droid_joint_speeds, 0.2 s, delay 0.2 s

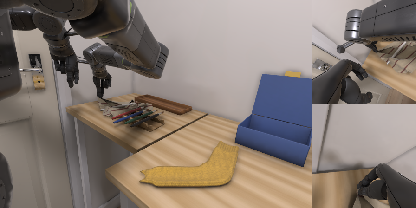R joints 64 32 -66 77 37 -68 52, 626 -207 53, 0 0 -100, 99 -14 0, 0, tips 16 40 126, 25 48 125, 9 52 127, -10 43 56, -22 42 51. L joints 87 -4 -90 94 49 -97 98, 427 -132 152, 1 0 -100, -100 -5 -1, 38, tips 15 -20 125, 24 -73 126, 7 -73 125, -10 -40 66, -22 -39 60. Torso joints 327. Base. Camera -242 -285 273, 93 -22 -30, -22 -97 3

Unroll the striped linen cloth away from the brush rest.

[0.03, -0.15, -0.01, -0.18, 0.07, 0.12, -0.21, 1.00, 0.000, 0.000, 0.000, 0.000, 0.000, 0.000, 0.000, 0.000, 0.000, 0.000, 0.000, 0.000, 0.000, 0.000, 0.000, 0.00, 0.00, 0.00, 0.00, 0.00, 0.00, 0.00, 0.60, 0.000, 0.000, 0.000, 0.000, 0.000, 0.000, 0.000, 0.000, 0.000, 0.000, 0.000, 0.000, 0.000, 0.000, 0.000, 0.000, 0.000, 0.000, 0.00]
